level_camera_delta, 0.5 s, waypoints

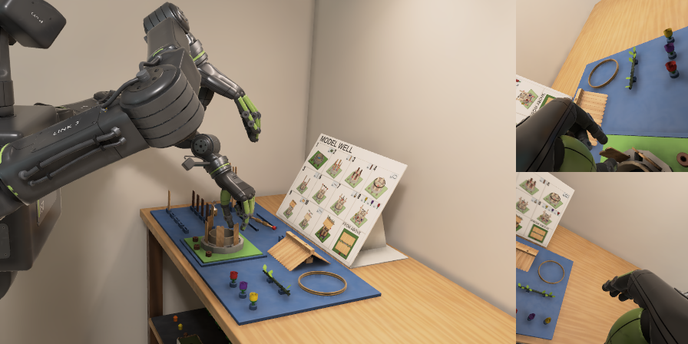R -60 209 1034, 0 100 0, 99 0 15, 96, tips 15 -12 123, 21 106 124, 4 106 125, -13 107 122, -28 104 102. L -33 511 1346, 5 100 -3, -86 6 51, 10, tips 15 -29 124, 15 -65 126, 6 -43 74, -10 -40 66, -22 -39 59. Base. Camera 601, 1 26 96, 100 -4 0

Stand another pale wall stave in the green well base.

R500500500t500500500 L492474509500496500501t500501500i499500500m500500500r500500500l500500500 B500500500
